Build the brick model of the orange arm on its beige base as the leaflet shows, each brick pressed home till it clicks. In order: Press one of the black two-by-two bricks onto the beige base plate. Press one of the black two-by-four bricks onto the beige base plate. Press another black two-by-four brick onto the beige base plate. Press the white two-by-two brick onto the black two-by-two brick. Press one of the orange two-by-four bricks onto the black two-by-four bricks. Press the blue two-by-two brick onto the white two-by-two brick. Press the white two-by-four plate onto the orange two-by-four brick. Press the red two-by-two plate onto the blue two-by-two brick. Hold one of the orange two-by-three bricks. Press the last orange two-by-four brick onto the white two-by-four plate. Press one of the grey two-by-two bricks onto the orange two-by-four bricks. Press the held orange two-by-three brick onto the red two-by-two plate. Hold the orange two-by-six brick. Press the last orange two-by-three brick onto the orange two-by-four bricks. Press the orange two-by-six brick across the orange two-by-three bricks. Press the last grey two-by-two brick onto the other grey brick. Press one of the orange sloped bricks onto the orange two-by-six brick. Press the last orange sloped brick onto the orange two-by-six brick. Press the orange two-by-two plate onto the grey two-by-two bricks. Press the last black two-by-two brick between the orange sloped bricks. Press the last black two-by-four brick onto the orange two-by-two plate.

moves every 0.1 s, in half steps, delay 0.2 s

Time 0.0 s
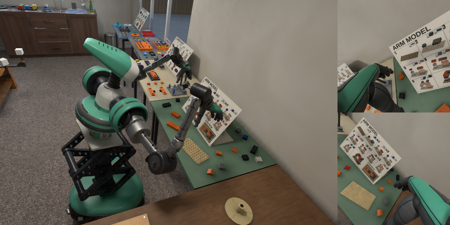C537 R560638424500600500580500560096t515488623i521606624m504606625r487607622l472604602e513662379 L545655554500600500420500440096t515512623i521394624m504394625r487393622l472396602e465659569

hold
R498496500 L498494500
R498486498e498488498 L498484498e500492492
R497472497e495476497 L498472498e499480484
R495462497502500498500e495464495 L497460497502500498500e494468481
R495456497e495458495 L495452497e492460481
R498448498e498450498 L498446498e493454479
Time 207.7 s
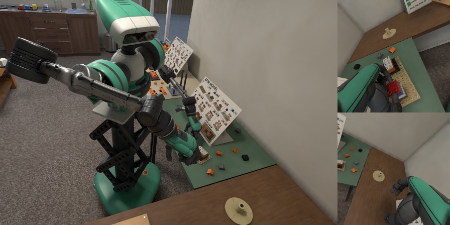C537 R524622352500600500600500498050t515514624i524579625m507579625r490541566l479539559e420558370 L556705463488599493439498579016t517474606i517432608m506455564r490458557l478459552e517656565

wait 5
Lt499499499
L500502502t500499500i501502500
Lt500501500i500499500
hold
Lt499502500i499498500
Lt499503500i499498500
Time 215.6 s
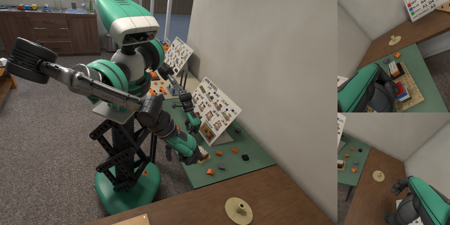C537 R524622352500600500600500498050t515514624i524579625m507579625r490541566l479539559e420558370 L556699464499599485439511578000t521456580i518455624m506456574r490460566l478461560e513653571

L498518502
Li499494502
L498520502i498493502
L497522503
L497524503i498491503
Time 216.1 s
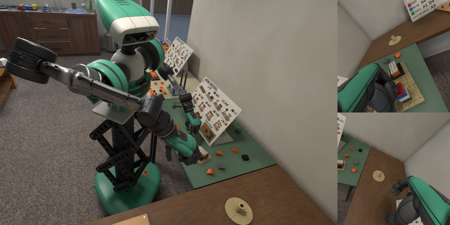C537 R524622352500600500600500498050t515514624i524579625m507579625r490541566l479539559e420558370 L556699464499599485439512578000t521456580i518455624m506456574r490460566l478461560e513653571

L497526503i498492502
Li498491503
L497528505i498490503
Li498489503
L502500500500500500500i498490503
Li498489504
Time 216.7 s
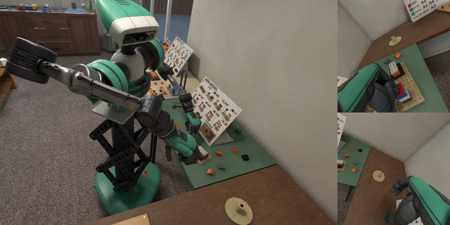C537 R524622352500600500600500498050t515514624i524579625m507579625r490541566l479539559e420558370 L556699464500599484439512578000t521456580i518455623m506456574r490460566l478461560e513653571

Li498489503
Li500501500
Li500503499
Li500504499
L500502500i501505499
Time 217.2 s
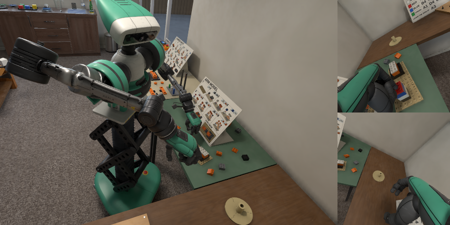C537 R524622352500600500600500498050t515514624i524579625m507579625r490541566l479539559e420559370 L557699464500599484439513578000t521456580i516446626m506456574r490460566l478461560e513653571

L498496500
L498488500i500502499
L500478500i500502500
L501474504i500502500
L499476516504498499500
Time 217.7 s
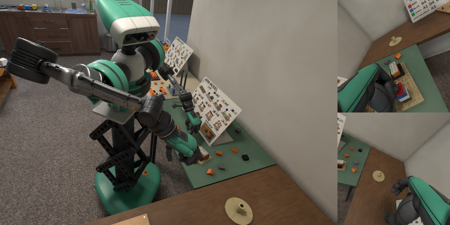C537 R524622352500600500600500498050t515514624i524579625m507579625r490541566l479539559e420558370 L557697464500599484439512578000t521456580i517450625m506456574r490460566l478461560e514653571

L502480530506498501500
L506486546508498500500
L509494561510496500500
L510498574511494502500
L510500578513494501500
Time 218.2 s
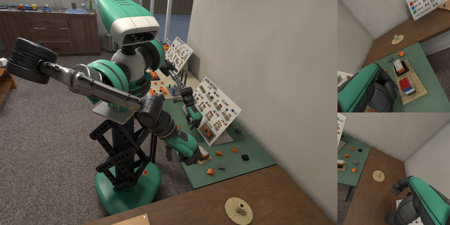C537 R524622352500600500600500498050t515514624i524579625m507579625r490541566l479539559e420559370 L558692474500600490437508577000t521456580i517452624m506456574r490460566l478461560e514644578

L506502568513496501500
L504504556510496500500
L505504542508496500500
L504502528506498501500
L503500516
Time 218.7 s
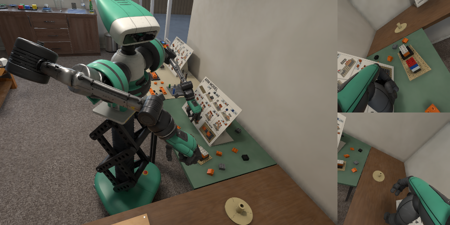C537 R524622352500600500600500498050t515514624i524579625m507579625r490541566l479539559e420559370 L560693492500600500433500574000t521456580i517452624m506456574r490460566l478461560e514626588

R500500500
L500500500
hold
Li500499500
Lt499500511i499488503m500500506
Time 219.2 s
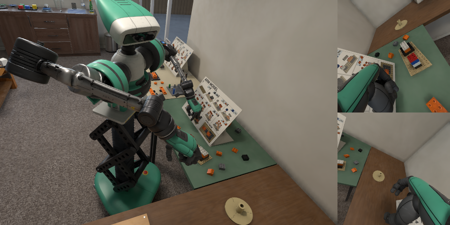C537 R524622352500600500600500498050t515514624i524579625m507579625r490541566l479539559e420558370 L560693493500600501433499574000t521456580i517452624m506456574r490460566l478461560e514624588

Lt498511532i500474505m499493526
Lt495536542i502458503m499468545
Lt495554529i506457497m500445541
Lm500451522l501500500
Li505483496m502468504
